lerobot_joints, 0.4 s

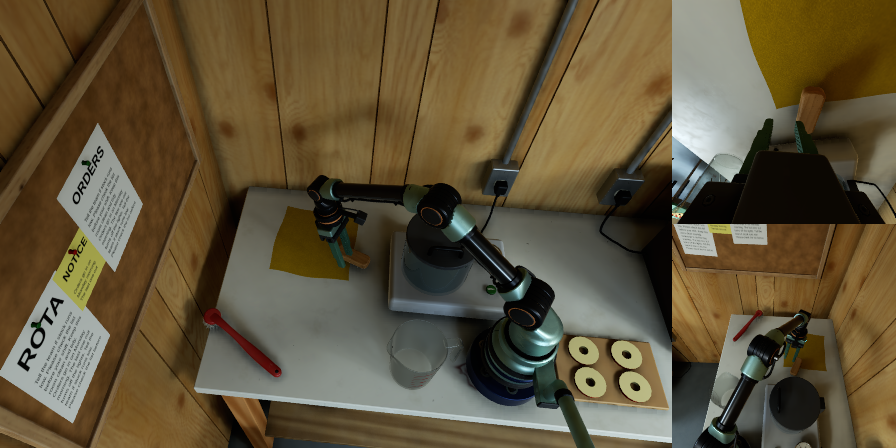R joints 29 53 68 77 -8, 400 -223 76, -27 15 -95, -36 -93 -4, 32. Camera 365 428 1112, 5 -59 -81, -99 -10 1
{"j1.pos": 29.1, "j2.pos": 52.7, "j3.pos": 68.5, "j4.pos": 77.0, "j5.pos": -8.2, "grip.pos": 39}

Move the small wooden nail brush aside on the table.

{"j1.pos": 34.5, "j2.pos": 57.0, "j3.pos": 62.8, "j4.pos": 78.3, "j5.pos": -10.0, "grip.pos": 79}
